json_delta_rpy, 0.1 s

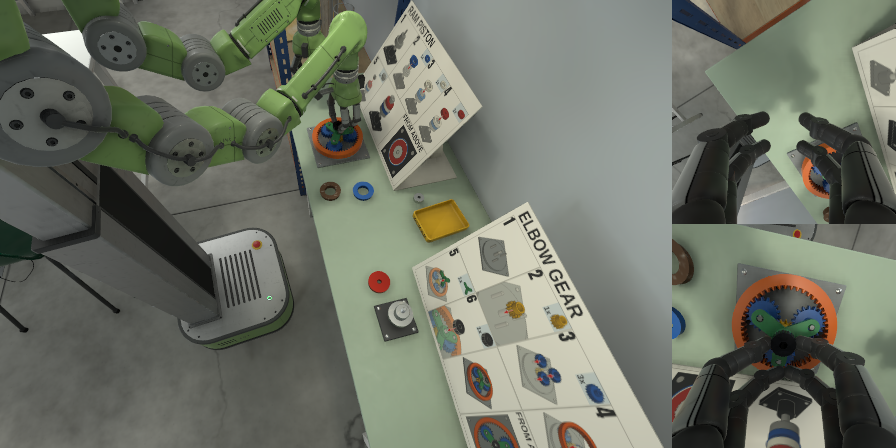R 527 97 76, 0 0 -100, -13 99 0, 22, tips 19 -19 147, 18 19 147, -18 6 143, -18 -6 143. L 487 271 97, 0 0 -100, 82 -57 0, 32, tips 18 24 147, 18 -24 147, -18 -24 147, -18 23 147. Base. Camera 288 -534 727, 16 44 -88, 95 -32 1

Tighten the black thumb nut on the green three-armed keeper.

{"right": {"position": {"x": -1.1, "y": -3.5, "z": -1.1}, "rotation": {"roll": 0.1, "pitch": 0.1, "yaw": -12.2}, "grip": 0.06, "middle": {"middle_x": 0.0, "middle_y": 1.0, "middle_z": 0.3}, "ring": {"ring_x": 0.0, "ring_y": -1.2, "ring_z": 0.4}}}
